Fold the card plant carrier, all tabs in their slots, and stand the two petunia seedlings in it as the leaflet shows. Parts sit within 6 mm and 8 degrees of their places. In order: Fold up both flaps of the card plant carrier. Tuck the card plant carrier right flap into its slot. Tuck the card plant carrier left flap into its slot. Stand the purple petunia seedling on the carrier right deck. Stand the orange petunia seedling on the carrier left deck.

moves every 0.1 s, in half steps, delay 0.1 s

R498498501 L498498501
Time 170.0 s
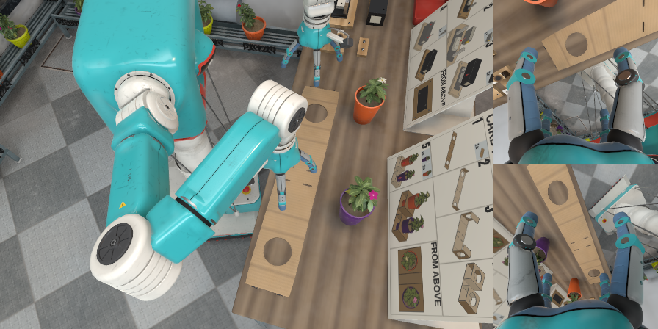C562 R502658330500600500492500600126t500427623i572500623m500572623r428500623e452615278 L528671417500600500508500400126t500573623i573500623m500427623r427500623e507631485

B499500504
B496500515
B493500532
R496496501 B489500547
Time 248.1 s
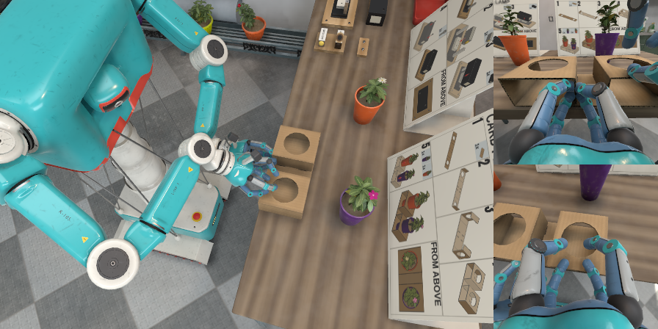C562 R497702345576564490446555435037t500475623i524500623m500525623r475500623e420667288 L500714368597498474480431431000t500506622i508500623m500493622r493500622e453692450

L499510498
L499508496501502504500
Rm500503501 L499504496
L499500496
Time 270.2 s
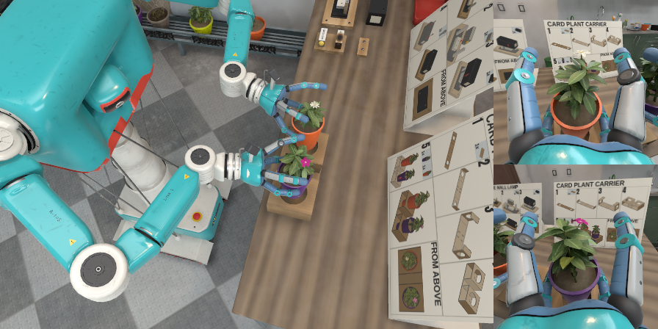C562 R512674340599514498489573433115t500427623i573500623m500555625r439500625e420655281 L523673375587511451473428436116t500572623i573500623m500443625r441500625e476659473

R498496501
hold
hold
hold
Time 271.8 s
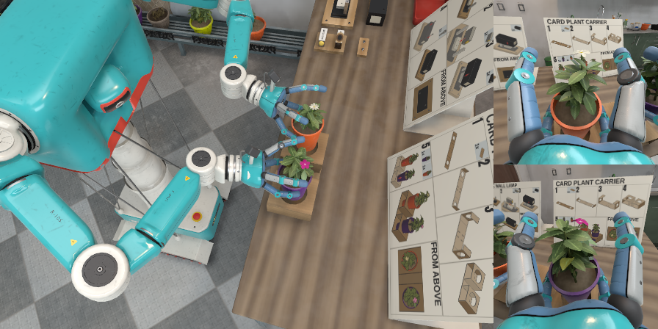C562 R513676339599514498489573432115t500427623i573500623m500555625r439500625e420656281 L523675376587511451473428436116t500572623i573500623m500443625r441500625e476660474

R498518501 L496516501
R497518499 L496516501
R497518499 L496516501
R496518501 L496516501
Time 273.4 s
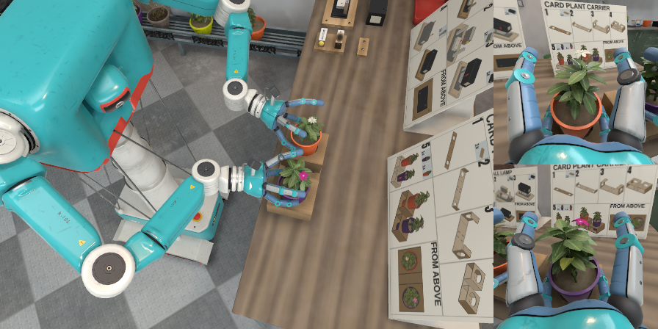C562 R513690339599514498489573433115t500427623i573500623m500555625r439500625e418665284 L523688376587511451473428436116t500572623i573500623m500443625r441500625e473668473

R498496501 L496498501
R498498501 L496500500
R498500501 L496500500
L496498501
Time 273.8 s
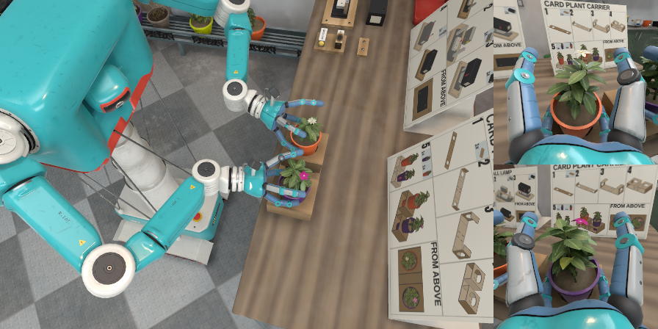C562 R513690339599514498489573433114t500427623i573500623m500555625r439500625e418665284 L522689376587511451473428436116t500572623i573500623m500443625r441500625e473668473

hold
L498496501
hold
hold
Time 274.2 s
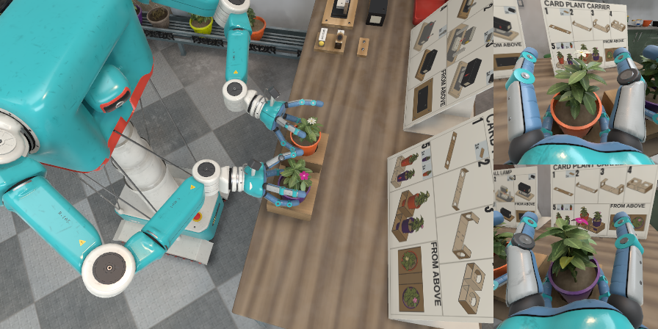C562 R513690339599514498489573433114t500427623i573500623m500554625r439500625e418665284 L522689376587511451473428436116t500572623i573500623m500443625r441500625e473668473

L498498501
L498500501
hold
hold
R498500501m500493501r506500501 Lm500507501r508500501
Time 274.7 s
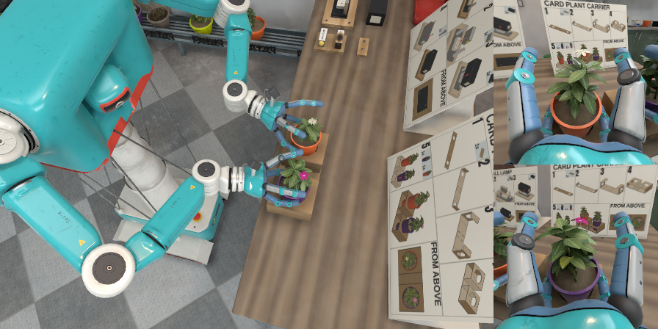C562 R513690339599514498489573433114t500427623i573500623m500554626r439500625e418665284 L522689376587511451473428436115t500572623i573500623m500443625r441500625e473669473

Rm500498500r502500500 Lm500502500r503500500
Rt500499500m500501500r499500500 Lt500501500i501500500m500499500r499500500
Rm500502500r498500500 Lt500502500m500498500r498500500
Rm500503500r497500500 Lt500502500m500497501r497500501
L498498501
hold
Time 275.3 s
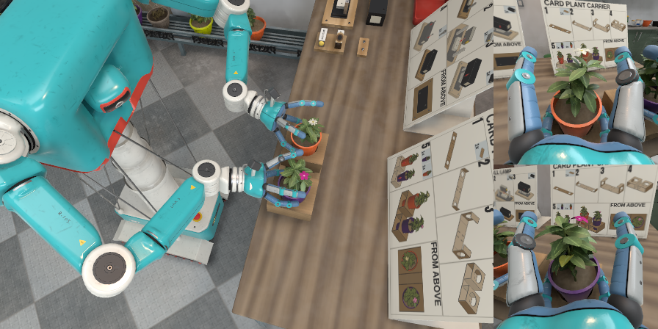C562 R513690339599514498489573433117t500426623i573500623m500557626r437500625e418665284 L522690376587511451473428436120t500574623i574500623m500441626r438500625e473669473

R498494501m500502500r499500500 Lt500499500i499500500m500492499r493500499
Rt500501500m500511499r494500500 Lm500490498r492500498
Rm500513499r493500499 Lt500499500m500491497r492500498
Rm500511498 Lt500499500m500494498
Rm500506498r497500499
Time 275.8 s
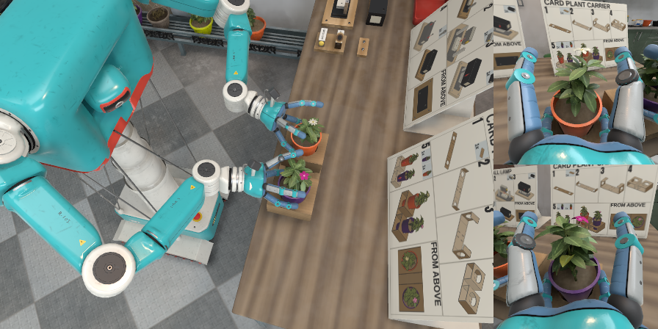C562 R513690339599514498489573433126t500427623i573500623m500567625r430500624e418665284 L522690376587511451473428436126t500574623i573500623m500431625r430500624e473669473

hold
hold
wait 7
R494496500 L494496502
R487496500 L491496503
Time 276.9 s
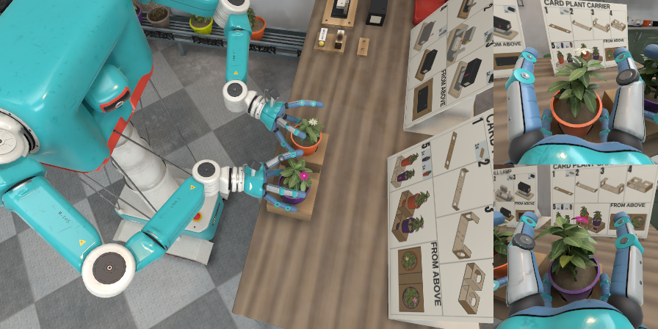C562 R513690339599514498489573433126t500427623i573500623m500572623r428500623e418665284 L522690376587511451473428436126t500573623i573500623m500427623r428500623e473669473

R484496502 L484496508
R477494502 L479494512
R470494500 L473494514
R464494501 L470494516
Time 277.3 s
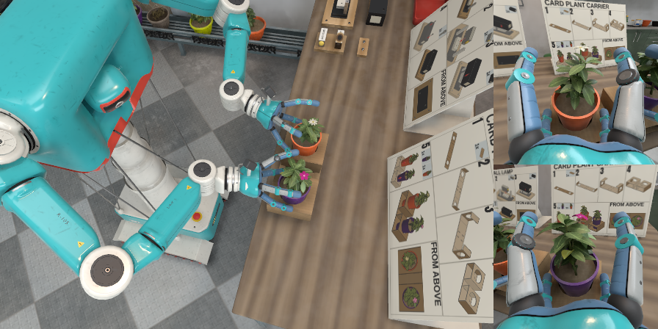C562 R510690340599514498489573433126t500427623i573500623m500572623r428500623e417665283 L520690377587511451473428436126t500573623i573500623m500427623r428500623e472669474

R458494501 L465496520
R455492500 L462494523
R451490499 L458490524
R449490500 L455486523
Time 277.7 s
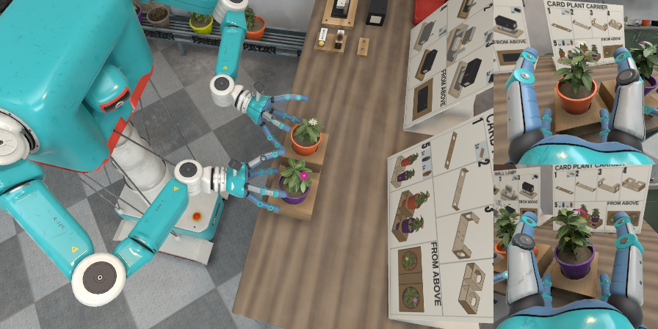C562 R501690340599514498489573433126t500427623i573500623m500572623r428500623e413666279 L512689382587511451473428436126t500573623i573500623m500428623r428500623e471670479

R449488500 L454486526
R449486502 L454484526
R449486502 L457484522
R452486503 L458486520
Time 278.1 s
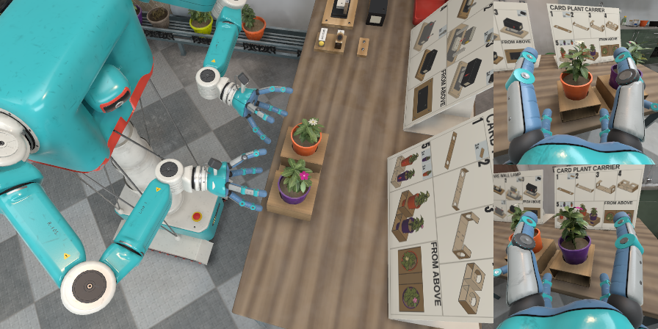C562 R490688340599514498489573432126t500427623i573500623m500572623r428500623e408666276 L503687387587511451473428436126t500573623i573500623m500428623r428500623e470671484

R460486502 L464488518
R467488502 L470488516
R474490499 L476492511
R482492498 L483494506
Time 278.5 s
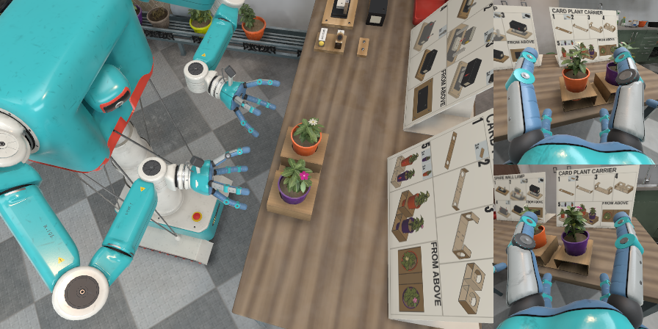C562 R481686340599514498489573433126t500427623i573500623m500572623r428500623e405667274 L495685391587511451473428436126t500573623i573500623m500428623r428500623e469672486

R491496499 L491496505
hold
R498496501
hold
